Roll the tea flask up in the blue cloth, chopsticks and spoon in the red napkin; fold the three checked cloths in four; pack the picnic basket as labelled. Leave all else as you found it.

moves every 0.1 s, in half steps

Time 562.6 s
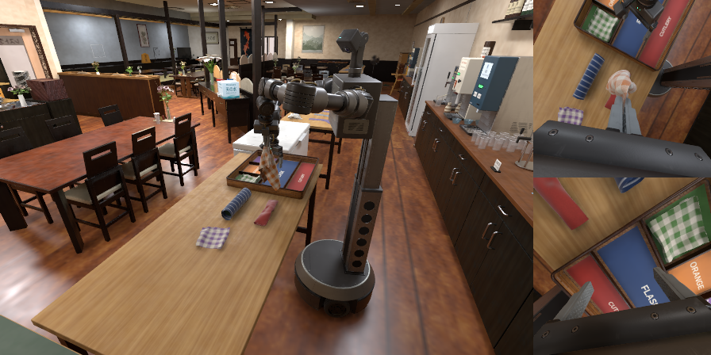C527 R510669624500600500419500559105e517568676 L503612556502595531600500493002e532542482

B500500579
B500500580
B500500582
B500500580
B500500578
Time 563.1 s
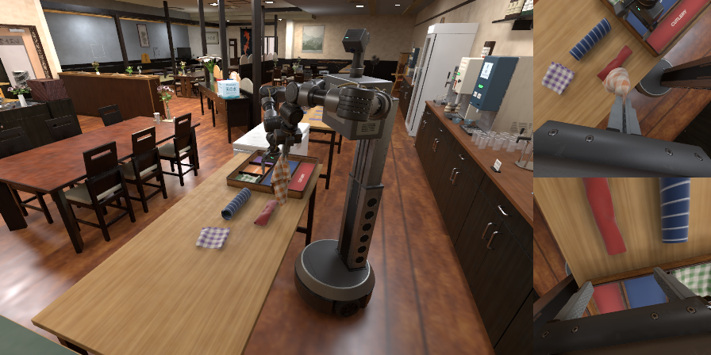C527 R511669589500600500405500532105e502568640 L524612522493595530597500523002e574542460

B500500576
B500500572
B500500567
B500500561
B500500553
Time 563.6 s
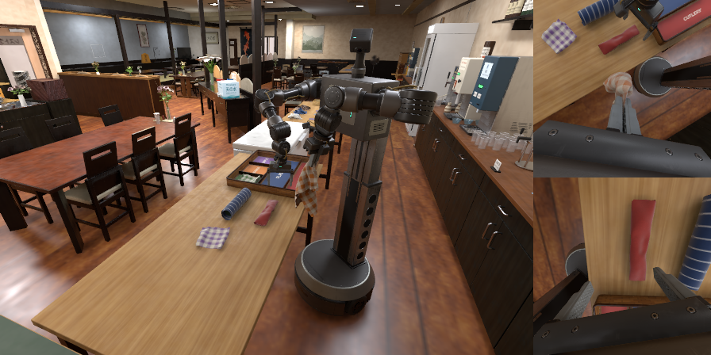C527 R519669562500600500400500508105e497568607 L547612500486595528589500546002e614542452

B500500544
R498500504 B500500537
B500500528
L497500502 B500500518
R499500503 B500500508
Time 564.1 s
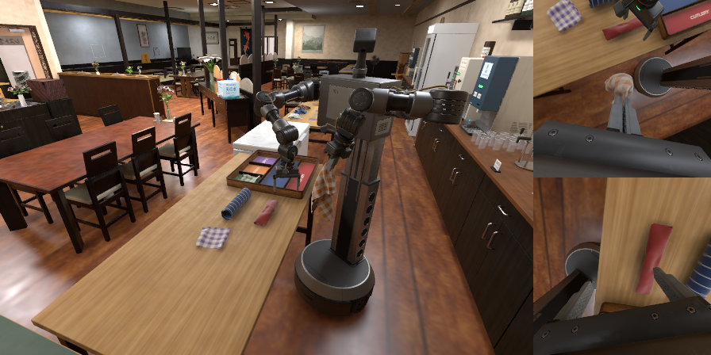C527 R526669547500600500400500493105e498568591 L564612490482595525581500559002e634542451

B505500496
R497500502 B516500481
B529499466
R489506498 L486504497 B541498453
L482506498501502497500 B551497444
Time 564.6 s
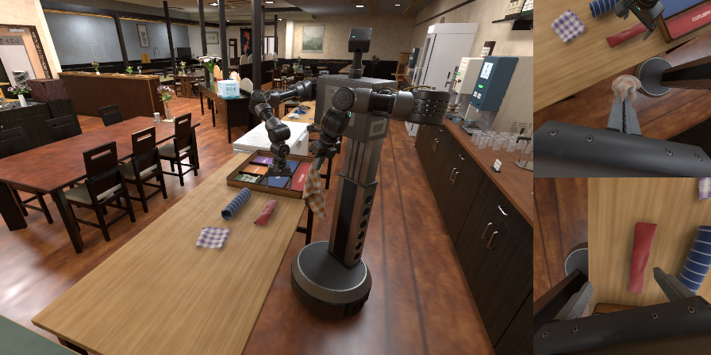C527 R513668550499600500400499502105e487568596 L545611490483595527586501551002e610542445

R491504501 B557497437
R495502503 L492500503 B559496435
B558496435
B555497440
B547498450
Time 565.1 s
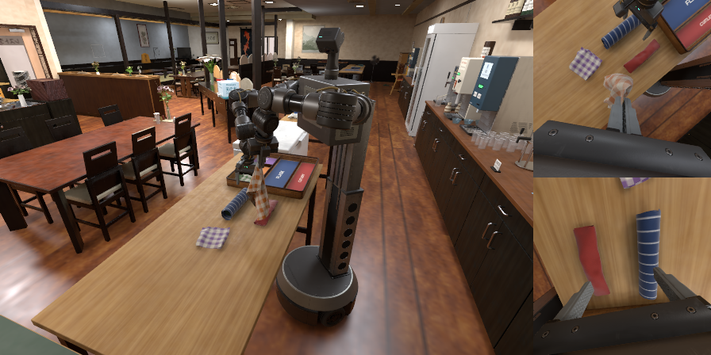C527 R474669563500600500403500526105e462568614 L490612497492595530596499529002e545541439

B538498458
L506498498 B525499471
B512499487
R511494498 L516494499
hold
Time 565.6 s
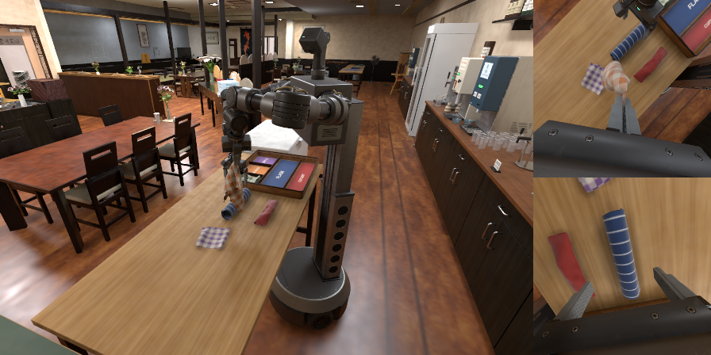C527 R460669571501600500406501534105e453568622 L471612503495595530598499520002e520541440

hold
hold
hold
hold
hold
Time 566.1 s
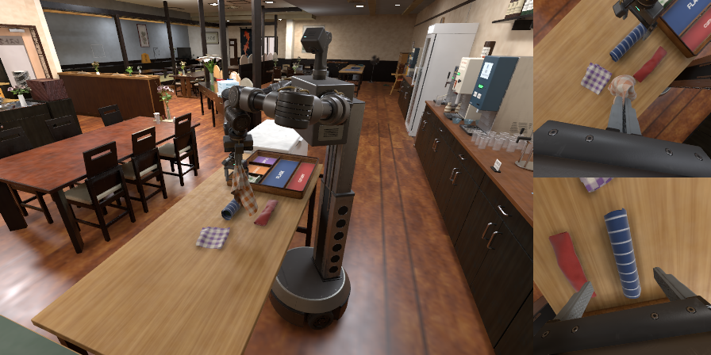C527 R461669570500600500406500534105e453568622 L472612503494595530598500520002e520541440

hold
hold
hold
B500500500
hold
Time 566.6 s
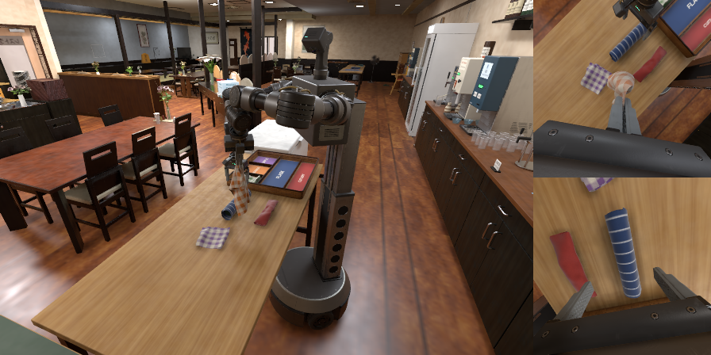C527 R461669570500600500406500535105e453568622 L472612503494595530598500520002e520541440

hold
hold
hold
hold
hold
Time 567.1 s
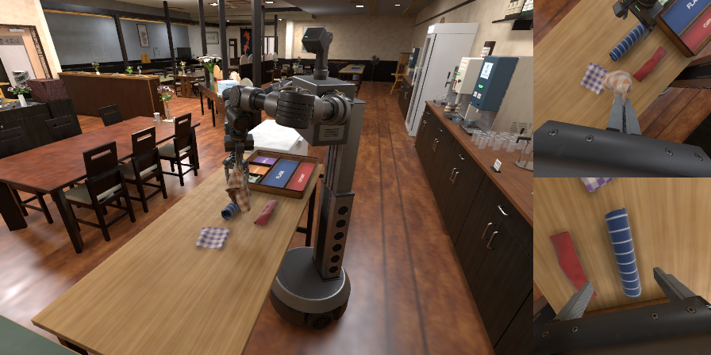C527 R462669570500600500406500535105e453568622 L472611503494595530598500520002e520541440

hold
hold
hold
hold
hold
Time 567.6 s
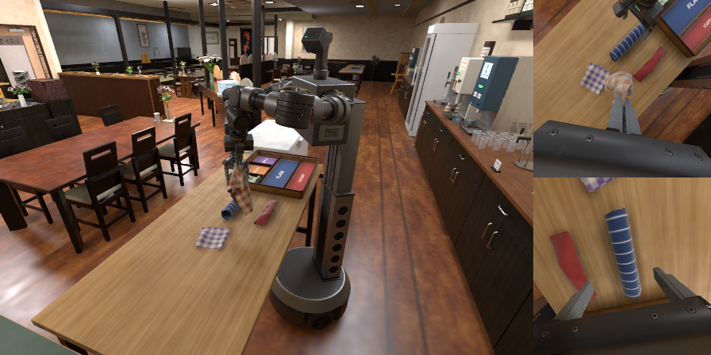C527 R461669570500600500406500535105e453568622 L472612503494595530598500520002e520541440

hold
hold
hold
hold
hold
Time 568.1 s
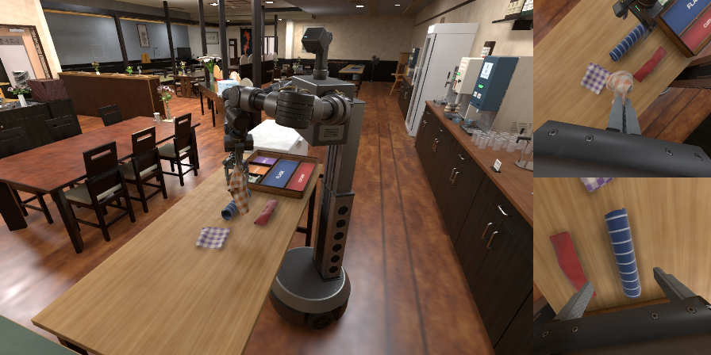C527 R461669570500600500406500535105e453568622 L472612503494595530598500520002e520541440

hold
R498526504500500500503
R496554508500502500496
R497570509
R496570508500502500491
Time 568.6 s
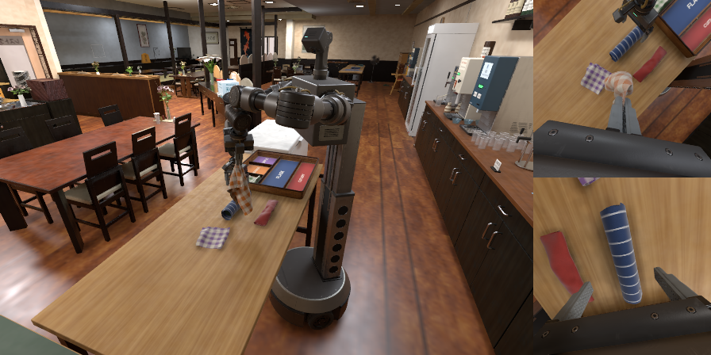C527 R461678571500600500406500535101e454575622 L472612503494595530598500520002e520541440

R496570508
R497564507
R499554506e510532493
R498542501
R499536498
